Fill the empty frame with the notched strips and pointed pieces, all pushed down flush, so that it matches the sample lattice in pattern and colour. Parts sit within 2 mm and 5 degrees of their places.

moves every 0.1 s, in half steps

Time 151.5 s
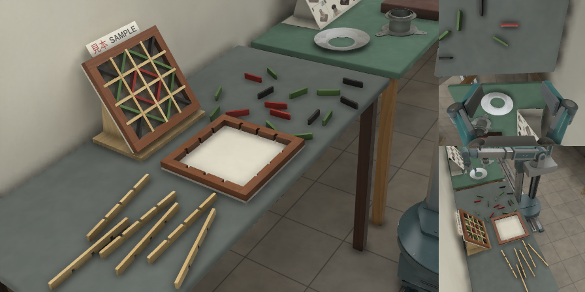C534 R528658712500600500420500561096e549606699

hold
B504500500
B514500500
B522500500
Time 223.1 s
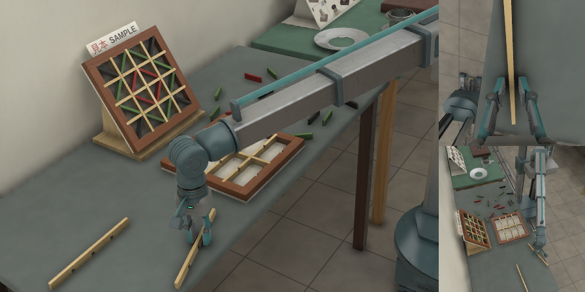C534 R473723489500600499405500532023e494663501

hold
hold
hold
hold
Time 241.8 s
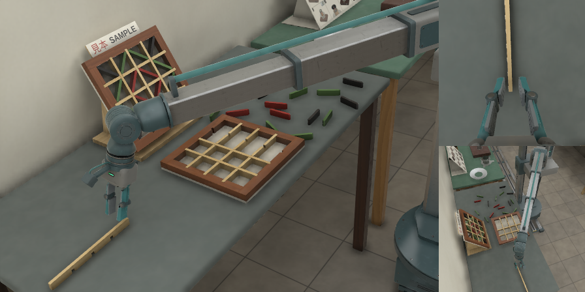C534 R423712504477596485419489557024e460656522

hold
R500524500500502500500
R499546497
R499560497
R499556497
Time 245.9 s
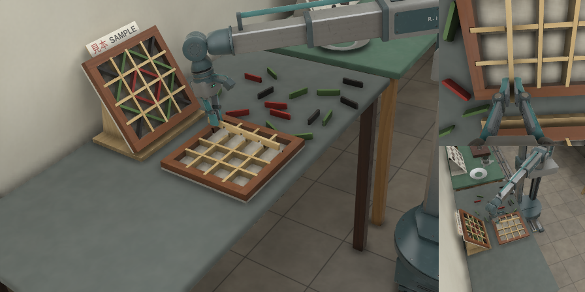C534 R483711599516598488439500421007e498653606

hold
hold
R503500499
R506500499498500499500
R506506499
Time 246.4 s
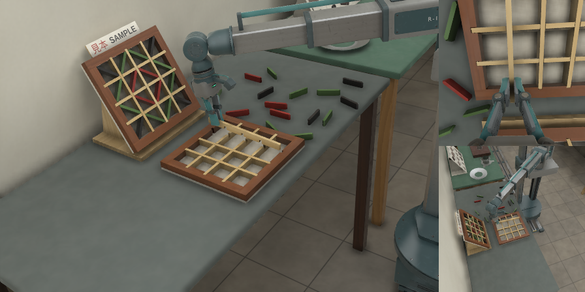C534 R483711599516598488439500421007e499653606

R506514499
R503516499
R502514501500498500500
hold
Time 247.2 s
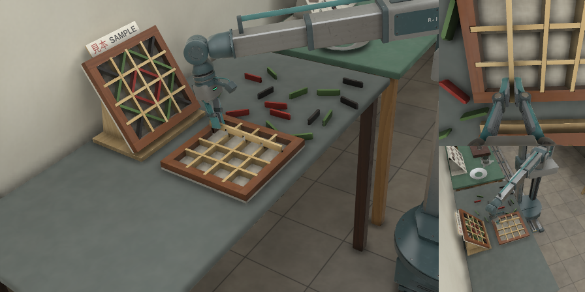C534 R484714599517598488440500420007e499656606

R502510501500500500500
R503512499500502500500
R506512499
R506512499498502499500
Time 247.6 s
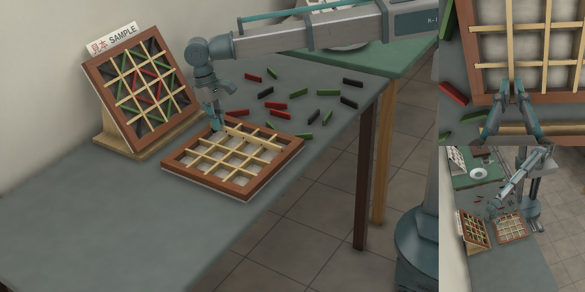C534 R484715599517598487440500420007e499657606

R504514498498500496500
R499510497
R496508495499496497500
R494508491
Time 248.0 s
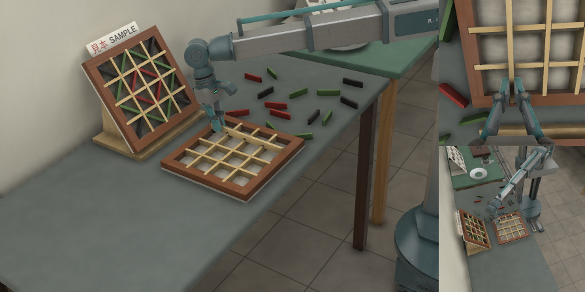C534 R484716599518597487440501420007e499658606

R494510491498494499500
R495508497498498499500
R497512501496500499500
R496524502
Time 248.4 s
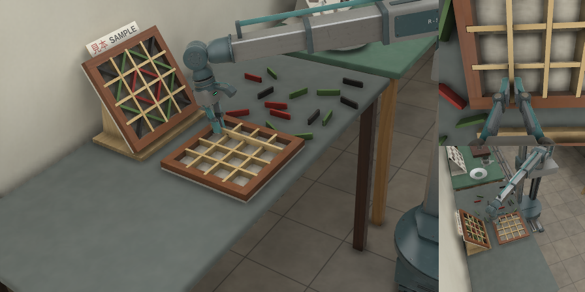C534 R484718599519597486440500420007e498659606

R495532504497502498500
R495526504
hold
R496508502500500500500
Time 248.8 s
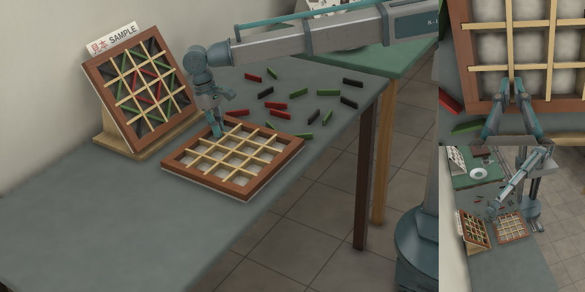C534 R484721599520597485440500420007e497663607

hold
hold
R496508502500500500515
R496508502500500500509
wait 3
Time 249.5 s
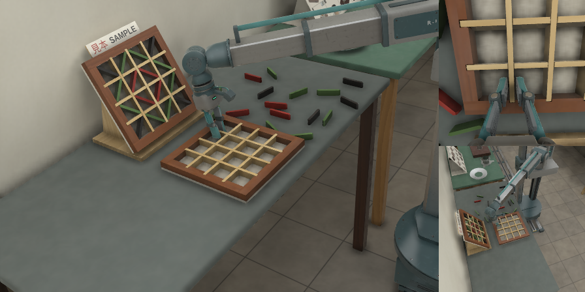C534 R483722599520597485440500420016e497663608

hold
R500498500
R502480501
R501458506500502500508
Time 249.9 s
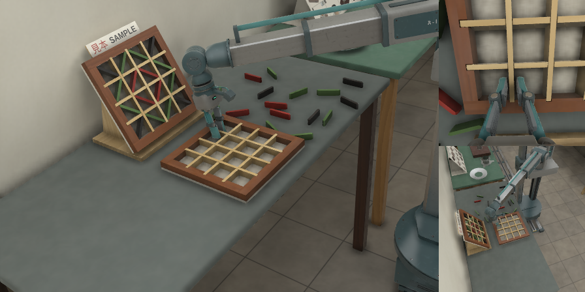C534 R483721599520597485440500420016e497663608

R500438522502516501500
R497434547504532505500
R494448583507550507500
R494468615510562510500
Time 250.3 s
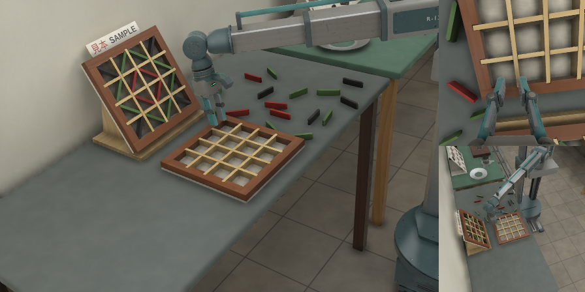C534 R483712605516597484429500429024e499654613

R493484638513568509500
R493496648513570509500
R496498648514572507500
R500500645515572506500
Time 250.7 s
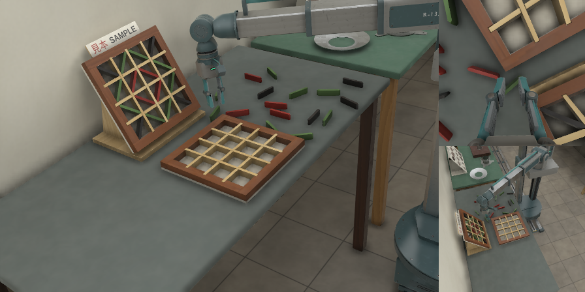C534 R482710628506599487408500461024e503652632

R501498646517572504500
R501500646516570501500
R500508638514566500500
R500516624514560500500
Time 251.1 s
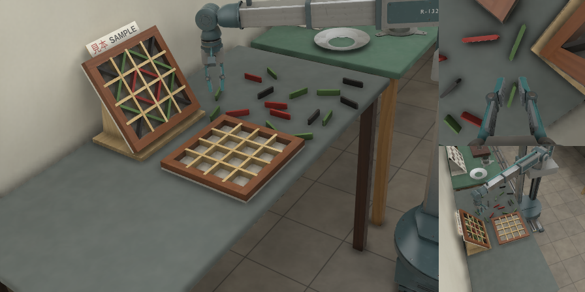C534 R482710652500600494400500500024e506651649

R500526592513548499500
R499528565510536500500
R501522534
R500512517503510499500
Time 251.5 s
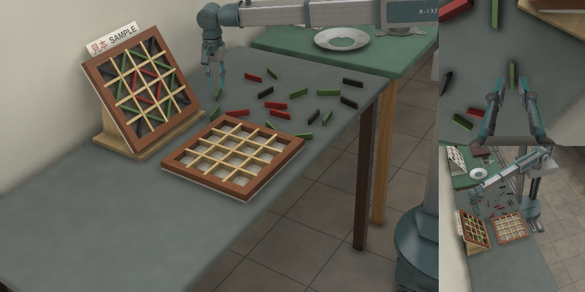C534 R482714664500600499403500523024e506655657

hold
hold
hold
R499516502
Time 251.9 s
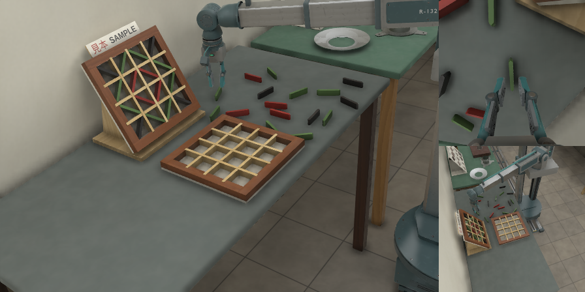C534 R482714665500600500403500525024e506655658

R501534503500498500500
R501548503
R502548501
R503534499
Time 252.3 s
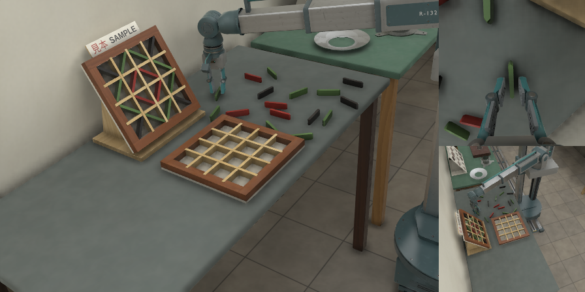C534 R482721665500600500403500524024e506661658

hold
hold
R500502500500500500476
hold
hold
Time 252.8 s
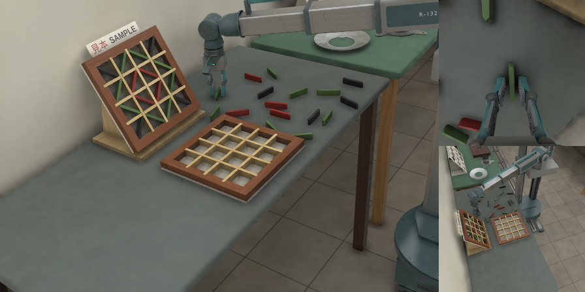C534 R482723665500600500403500524024e506662658

hold
hold
hold
hold
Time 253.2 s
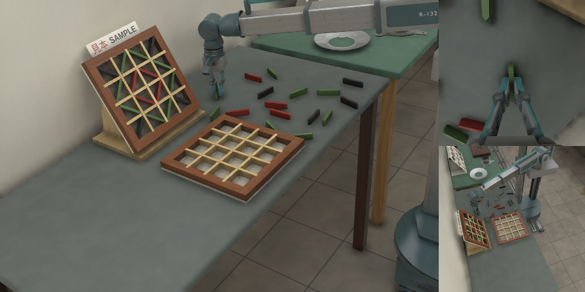C534 R482723665500600500403500524007e506663658

hold
hold
hold
R500476500
R501450498500502500500
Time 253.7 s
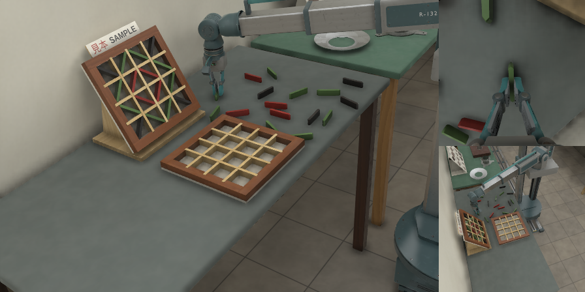C534 R482722665500600500403500524007e506662658

R500424476502516501500
R500416444503534499500
R497436401504552498500
R493460369504562498500
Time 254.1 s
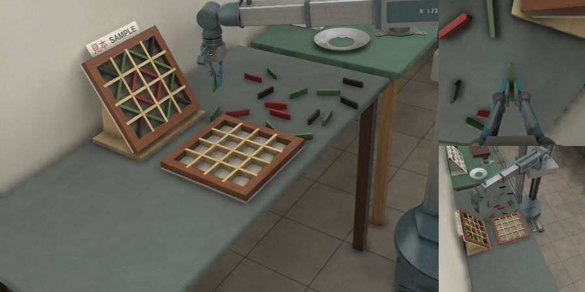C534 R482710658500600501407500538007e506651651

R492486349504568498500
R491498341504572498500
R494500338502572497500
R497500338502574497500
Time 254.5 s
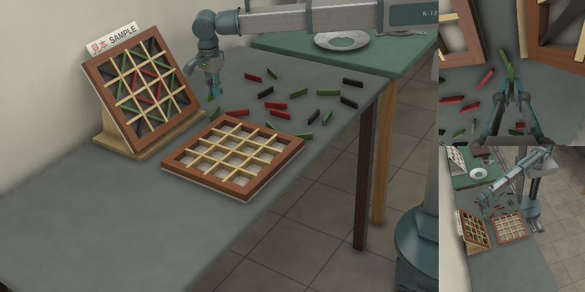C534 R480708634502600503429499570007e504650628

R499500339502572494500
R495502341502572494500
R495508351501568496500
R497514367501560496500
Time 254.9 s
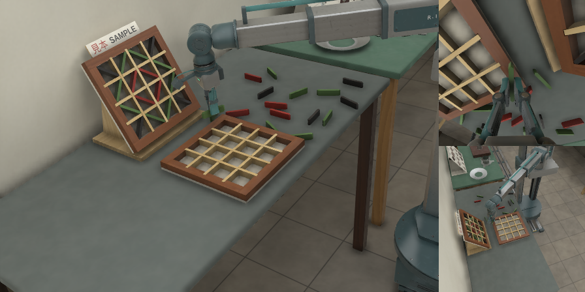C534 R480709608506600503462500592007e501650606

R501524396499548497500
R499530427499536497500
R499524458498522499500
R498514482
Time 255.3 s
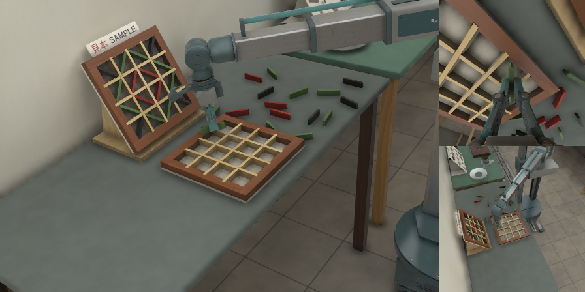C534 R480713594508600501484500599007e500654594

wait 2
R500500500
hold
R500506500
R499518497
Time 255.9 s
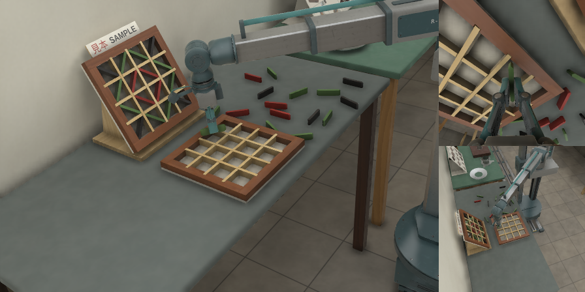C534 R480713593508600501486500599007e500654594

R498524496
R495520497
R494512498501500503500
R497510501500500510500
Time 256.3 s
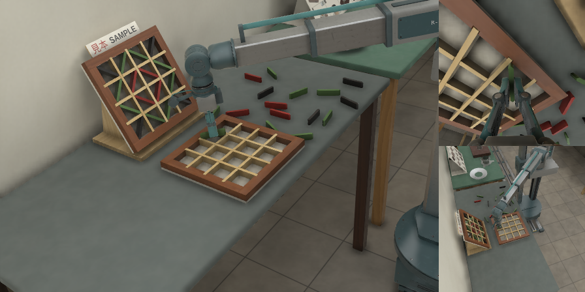C534 R479716592508600501486500599007e499657593

R499516502500500514500
R500524500499500516500
R500530500
R500530500
